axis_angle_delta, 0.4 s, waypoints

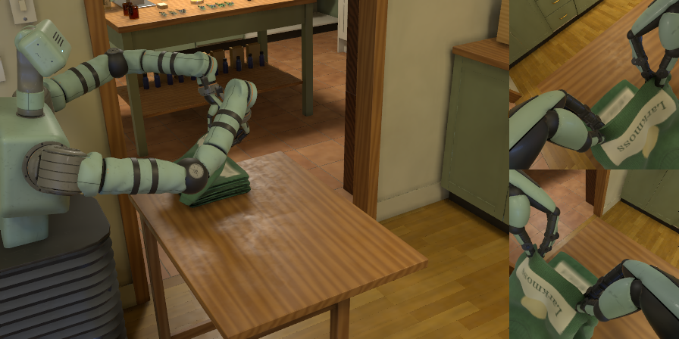R 585 -22 172, -54 33 -77, 84 21 -50, 0, tips 18 29 105, 18 42 105, 6 39 103. L 584 92 172, -54 -24 -80, -84 18 52, 0, tips 9 -34 104, 18 -44 105, 8 -48 106. Base. Camera -25 -1516 903, 38 81 -45, 90 -44 -5

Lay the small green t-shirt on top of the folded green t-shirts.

right position: 2.2 0.0 -2.6; rotation: 0.05 0.97 -0.24 3.4; thumb: 0.1 4.1 -2.4; index: -0.5 -2.7 -1.6; middle: -0.2 -0.6 -0.4
left position: 2.2 0.0 -2.6; rotation: -0.11 0.96 0.27 3.4; thumb: 0.9 -3.5 -2.2; index: -0.2 2.5 -1.5; middle: -0.4 1.4 -0.7
base: 0.0 0.0 0.0
